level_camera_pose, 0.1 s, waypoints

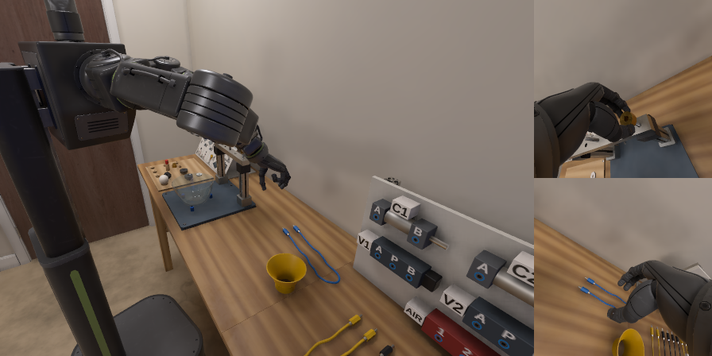R 24 374 714, 0 100 0, 95 0 30, 41, tips 13 12 105, 20 66 105, 5 66 105, -8 33 55, -18 33 50. L -86 339 957, 2 100 -1, -68 0 -73, 18, tips 12 -22 104, 20 -54 105, 5 -53 104, -9 -36 47, -18 -35 43. Base. Camera 590, 1 44 90, 100 -2 0
R506593428500600500595500530041t500500500i500500500m500500500r500500500l500500500 L479585489502600499432500427018t500500500i500500500m500500500r500500500l500500500 B500500500

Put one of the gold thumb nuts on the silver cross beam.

R506593429500600500595500531041m500500501r500500499l499500499 L479587490501600499432500427004t502488497i499507498m500505499r501501501 B501500500
